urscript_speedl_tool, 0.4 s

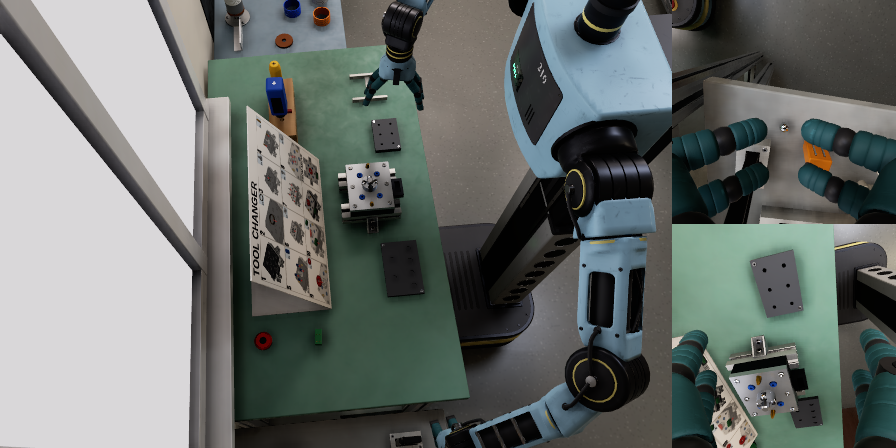R 117 1075 822, -2 99 -14, 99 0 -12, 112, tips 19 -66 131, 19 66 131, -19 66 131, -19 -66 131. L 216 1278 28, 0 100 0, 24 0 -97, 21, tips 19 18 109, 19 -18 109, -19 -18 109, -19 18 109. Base. Camera 2106, -2 91 41, 100 2 0

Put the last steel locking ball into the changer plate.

speedl(in_tool([0.000, 0.000, 0.000, 0.00, 0.00, 0.00]), a=5) # right
rq_move(0) # right
set_thumb([0.000, 0.000, 0.000]) # right
set_index([0.000, 0.000, 0.000]) # right
set_middle([0.000, 0.000, 0.000]) # right
set_ring([0.000, 0.000, 0.000]) # right
speedl(in_tool([-0.004, 0.000, 0.057, 0.00, 0.00, -0.02]), a=5) # left
rq_move(221) # left
set_thumb([0.000, -0.003, -0.001]) # left
set_index([0.000, 0.006, -0.003]) # left
set_middle([0.000, 0.005, -0.002]) # left
set_ring([0.000, -0.005, -0.003]) # left
set_base([0.000, 0.000, 0.000])
